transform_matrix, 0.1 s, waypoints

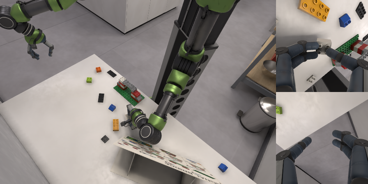R 646 -227 963, -1 0 -100, 100 1 -1, 46, tips 0 -33 146, 12 31 146, -12 31 146. L 277 198 817, 9 -52 -85, 6 -85 53, 14, tips 0 17 129, 12 -15 131, -12 -15 131. Base. Camera 464 594 1629, -28 -53 -80, -94 34 11
right matrix: -0.009 1.000 -0.011 0.646 1.000 0.009 -0.004 -0.227 -0.004 -0.011 -1.000 0.963; gripper: 0.046; thumb: 0.000 -0.033 0.146; index: 0.012 0.031 0.146; middle: -0.012 0.031 0.146
left matrix: 0.994 0.058 0.091 0.277 0.097 -0.849 -0.520 0.198 0.047 0.526 -0.849 0.817; gripper: 0.014; thumb: 0.000 0.017 0.129; index: 0.012 -0.015 0.131; middle: -0.012 -0.015 0.131
base: 0.000 0.000 0.000

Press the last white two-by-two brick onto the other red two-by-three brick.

right matrix: -0.009 1.000 -0.013 0.645 1.000 0.009 -0.009 -0.227 -0.009 -0.013 -1.000 0.963; thumb: 0.000 -0.033 0.145; index: 0.012 0.030 0.146; middle: -0.012 0.030 0.146
left matrix: 0.950 -0.292 -0.106 0.285 -0.307 -0.828 -0.468 0.120 0.049 0.478 -0.877 0.862; gripper: 0.000; thumb: 0.000 0.008 0.124; index: 0.012 -0.008 0.128; middle: -0.012 -0.008 0.128
base: 0.000 0.001 0.001
